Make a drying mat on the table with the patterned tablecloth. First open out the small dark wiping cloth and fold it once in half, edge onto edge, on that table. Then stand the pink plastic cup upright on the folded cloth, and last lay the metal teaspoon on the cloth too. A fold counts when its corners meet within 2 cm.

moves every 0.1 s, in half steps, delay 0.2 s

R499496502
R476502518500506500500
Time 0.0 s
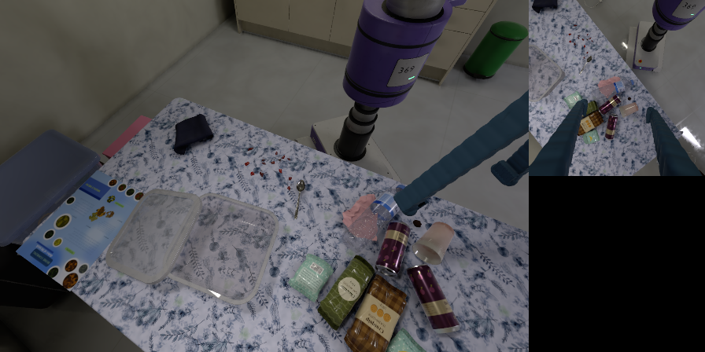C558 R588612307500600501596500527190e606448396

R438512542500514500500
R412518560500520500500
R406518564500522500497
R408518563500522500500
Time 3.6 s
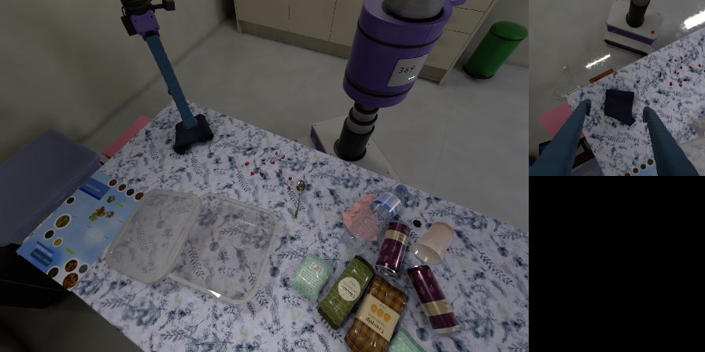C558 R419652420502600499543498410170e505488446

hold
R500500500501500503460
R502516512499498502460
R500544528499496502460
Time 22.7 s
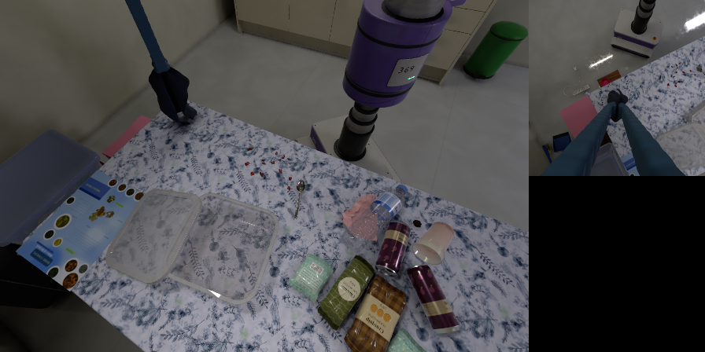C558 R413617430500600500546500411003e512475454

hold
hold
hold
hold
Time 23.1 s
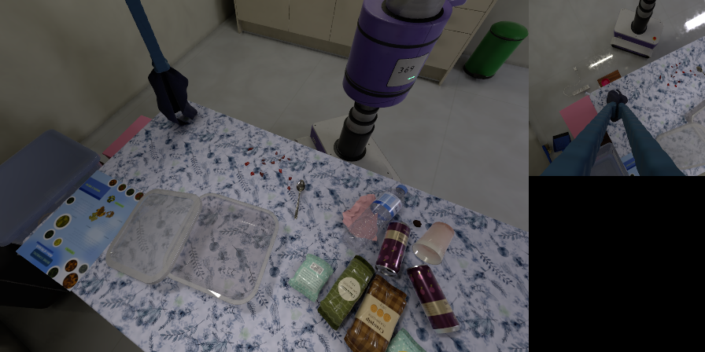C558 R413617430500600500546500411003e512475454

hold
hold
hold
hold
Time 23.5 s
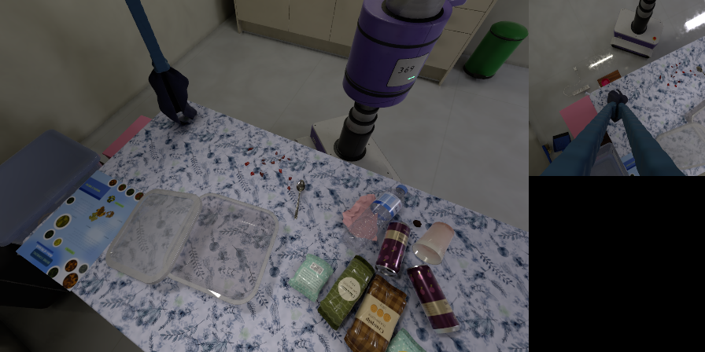C558 R413617430500600500546500411003e512475454

hold
hold
hold
hold
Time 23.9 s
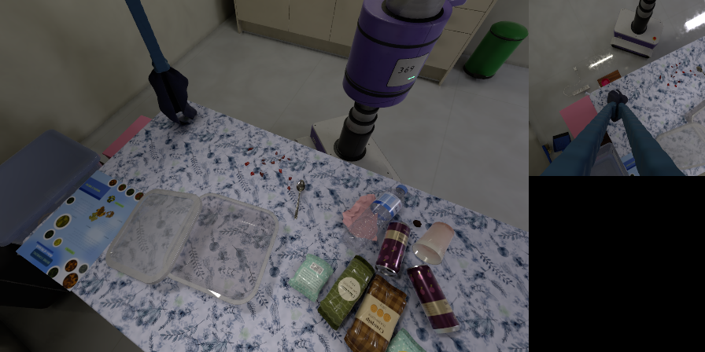C558 R413617430500600500546500411003e512475454

hold
hold
hold
hold
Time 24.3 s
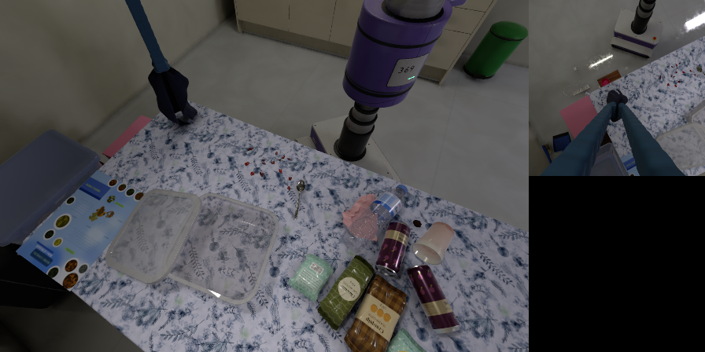C558 R413617430500600500546500411003e512475454

hold
hold
hold
hold
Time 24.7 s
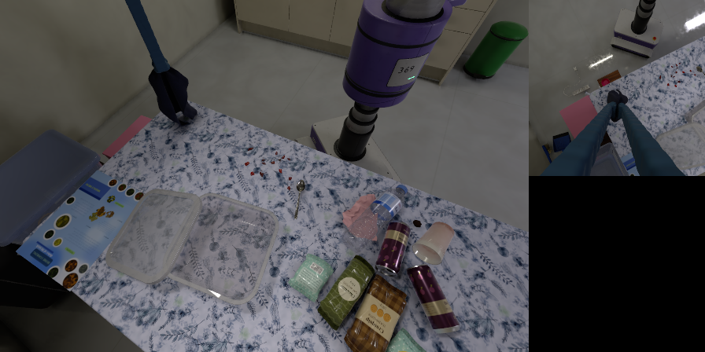C558 R413617430500600500546500411003e512475454

hold
hold
hold
R518520477512500509500
R536542452521500517500
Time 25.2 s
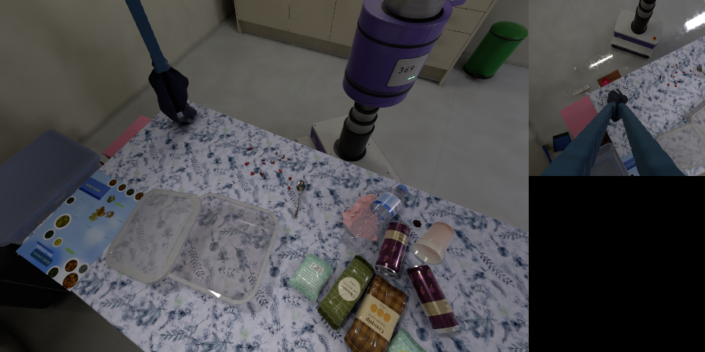C558 R413617430500600500546500411003e512475454

R544550438527500519500
R538554446527500519500
R534564453523500518500
R534566453520498514500
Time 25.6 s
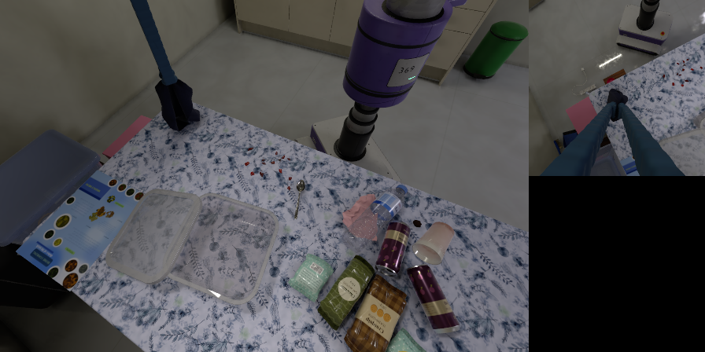C558 R420626421489598515544518412003e521470438

R533568455518500514500
R530570458518500514500
R531566459518500514500
R532568457520500514500
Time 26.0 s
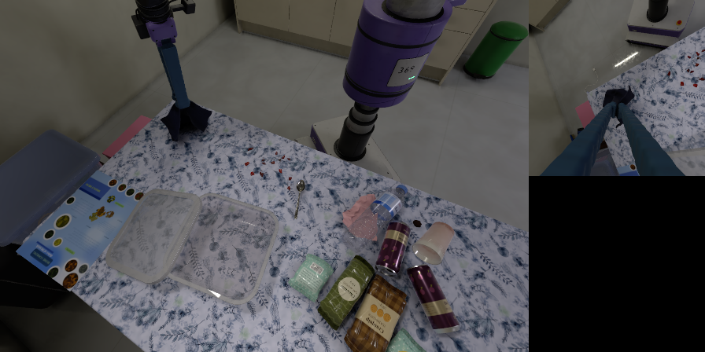C558 R427641411478593530541536416003e524477421

R532570457520500514500
R534568458519500516500
R534566458519500516500
R532566457520500514500
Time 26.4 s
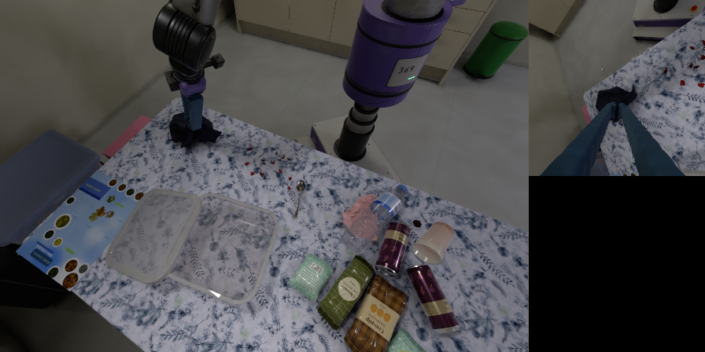C558 R434656402469585543537553423003e527491401

R530568458520498514500
R527564464518498514500
R517540479509500510495
hold
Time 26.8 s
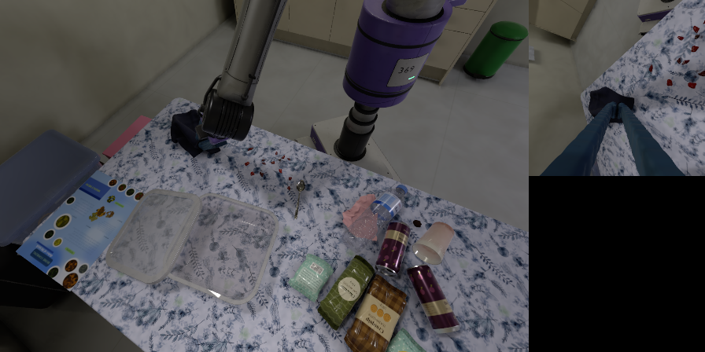C558 R441671392460573555531567433002e531513382

R501500503498498499500
hold
hold
hold
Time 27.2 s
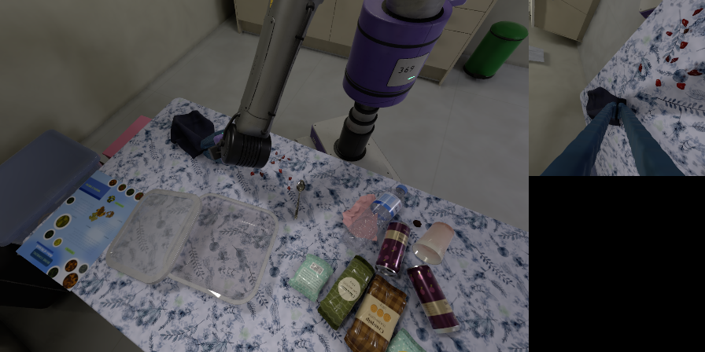C558 R442674390458570557529570435001e532515380

hold
hold
hold
hold
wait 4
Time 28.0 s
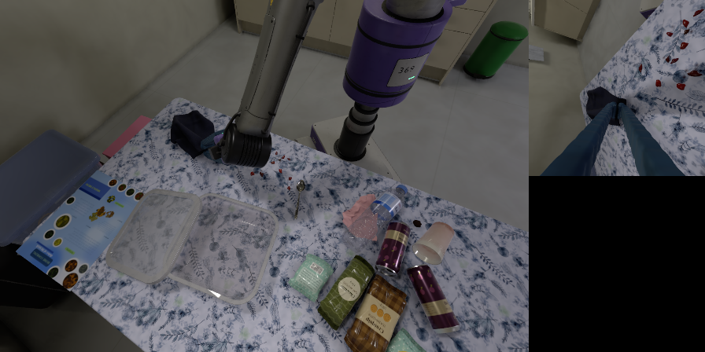C558 R442674390458571557529570435001e532515380

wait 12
R501500503500500500510
R501498503500500500517
R499496502
R500498500498500499521
R501486503
R500474504497500497540
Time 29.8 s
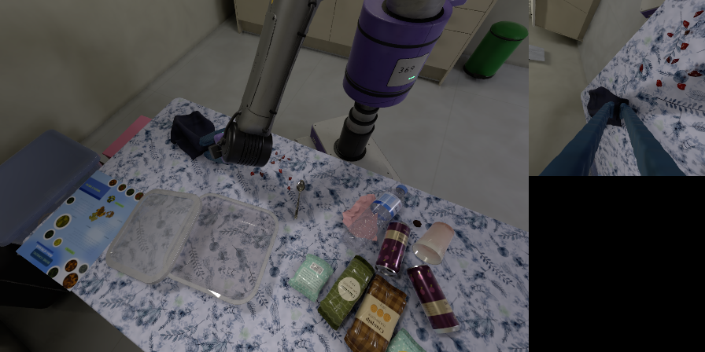C558 R442673390458570557528570435021e532513381

R490454515490500492540
R481436527481500484540
R470444542469498475540
R461462549462498470540
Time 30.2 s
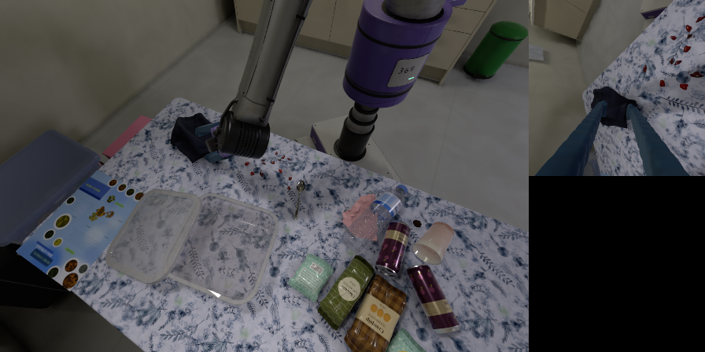C558 R441665392460574554531566432082e531501389

R461470549461498469539
R463472544464498471500
R464474542465498473533
R464476542467498474500
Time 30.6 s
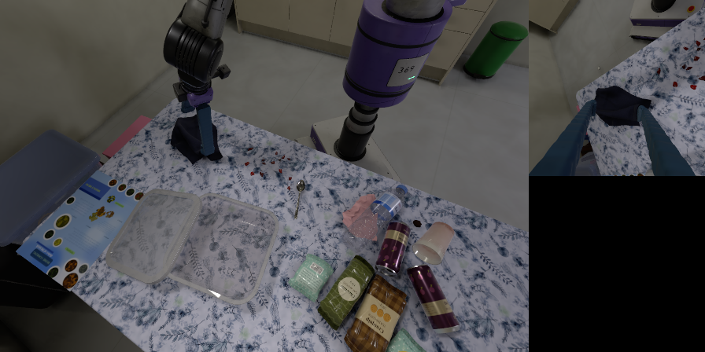C558 R434658402476592531544539419148e522484416

R463476544467498474500
R467478539467498476500
R479484526476498484500
R492492510490498494500
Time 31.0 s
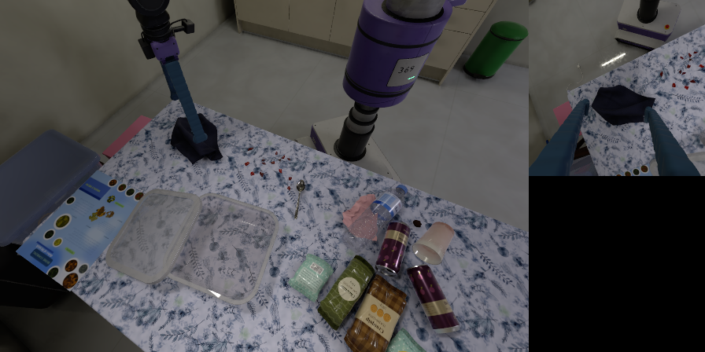C558 R426653410495600508549509414180e511483438

R501498498
hold
hold
hold
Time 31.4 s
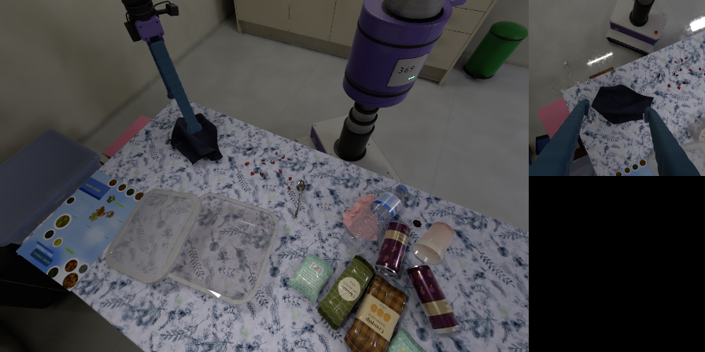C558 R424652412500600500551500414180e509484442

R500498500
R501502487500502500460
R504514452500504500460
R506528419500506500460
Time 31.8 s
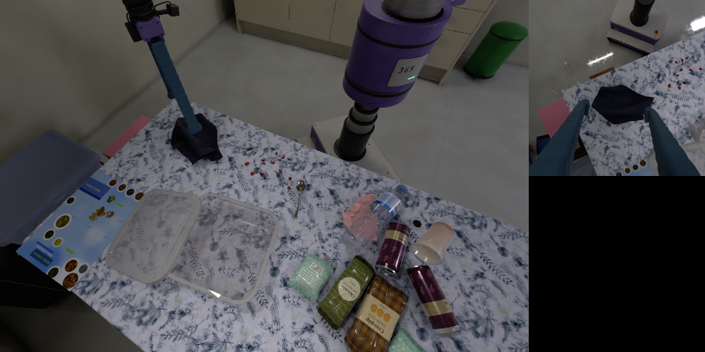C558 R424652412500600500550500414180e509484441

R508532409500508500460
R507530412500508500460
R508530415497506501460
R506536425497506501460
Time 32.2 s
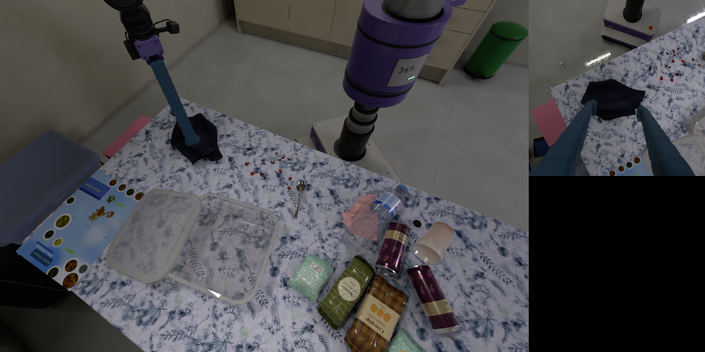C558 R426658396500600501546500411109e508493429

R505542450497504501460
R502548473497502501476
R500552489
R501546498
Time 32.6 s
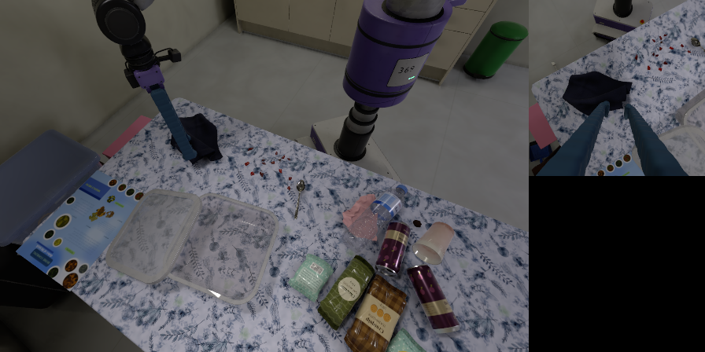C558 R427667382501600501543501410040e507502422

R499524502
hold
hold
hold
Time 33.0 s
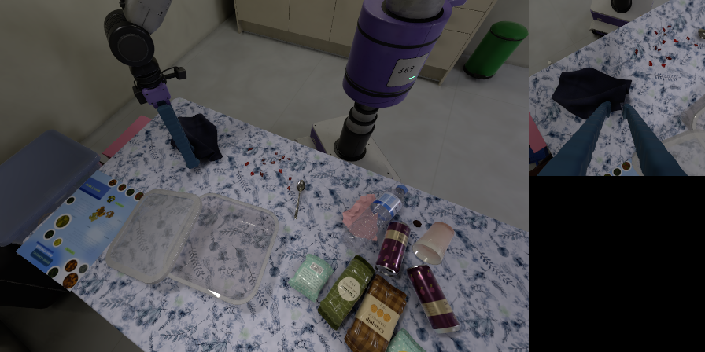C558 R427674381500600500542500409039e505505421

R500500500
R500504500
R500508500
R500508500
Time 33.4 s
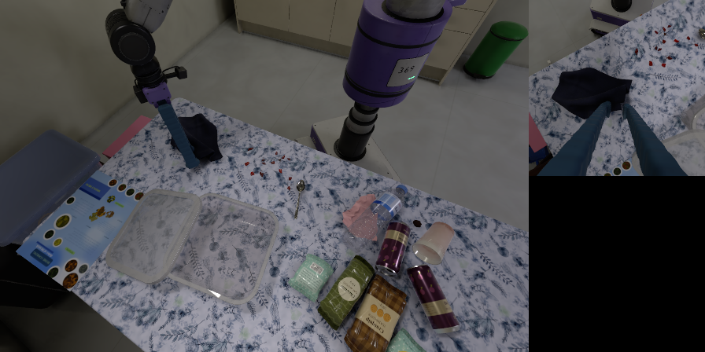C558 R427675381500600500542500409039e505505421

R500508500
R500508500
R500508500
R500498500
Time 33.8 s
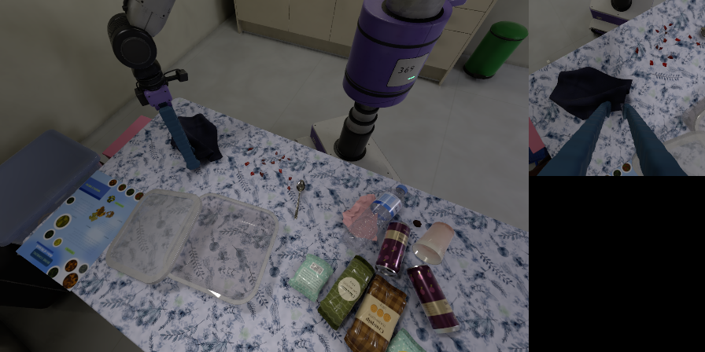C558 R427677381500600500542500409039e505507421

hold
hold
hold
hold
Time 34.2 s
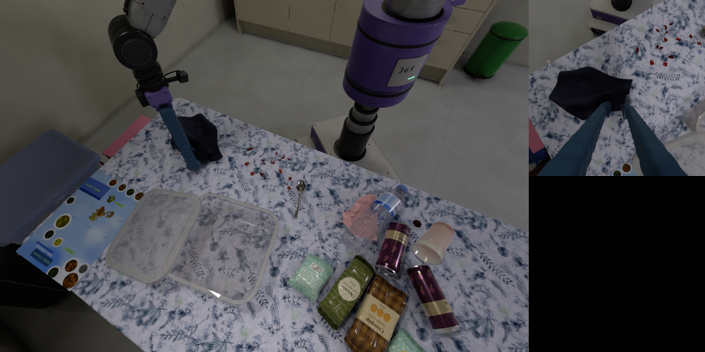C558 R427677381500600500542500409039e505507421

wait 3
R500502500
hold
hold
R498500506500500500490
R496500511500500500482
R495500513
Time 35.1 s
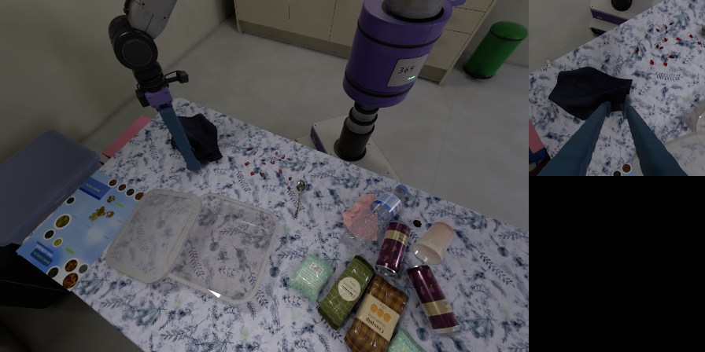C558 R427677381500600500542500409039e505507421

R494500515498500499492
R492500514
R493500512
hold
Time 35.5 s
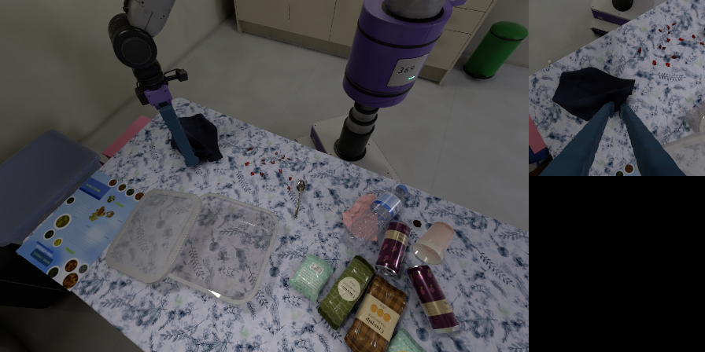C558 R426677384500600500542500409013e504507423

hold
R499500502500500500493
R499500502500500500493
hold
